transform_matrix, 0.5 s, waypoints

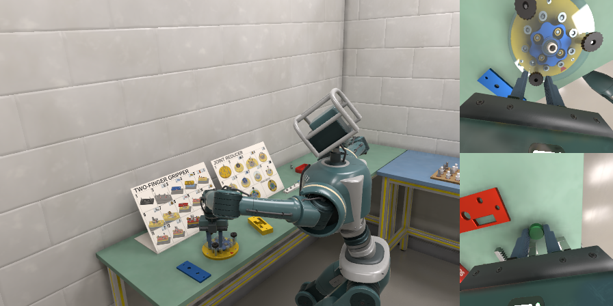R 84 -813 17, -1 0 -100, -93 36 1, 29. L 460 198 67, 0 0 -100, -94 -34 0, 34. Base. Camera -166 1295 861, 42 -85 -31, -91 -42 -6
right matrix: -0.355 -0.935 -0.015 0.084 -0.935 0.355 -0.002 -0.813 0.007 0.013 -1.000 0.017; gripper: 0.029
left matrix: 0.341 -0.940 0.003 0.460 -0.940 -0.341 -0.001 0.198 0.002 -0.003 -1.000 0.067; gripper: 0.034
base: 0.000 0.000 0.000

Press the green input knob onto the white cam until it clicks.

right matrix: -0.356 -0.935 -0.015 0.084 -0.935 0.356 -0.001 -0.814 0.007 0.013 -1.000 0.017; gripper: 0.019
left matrix: 0.099 -0.995 0.006 0.461 -0.995 -0.099 -0.001 0.199 0.002 -0.006 -1.000 0.066; gripper: 0.000
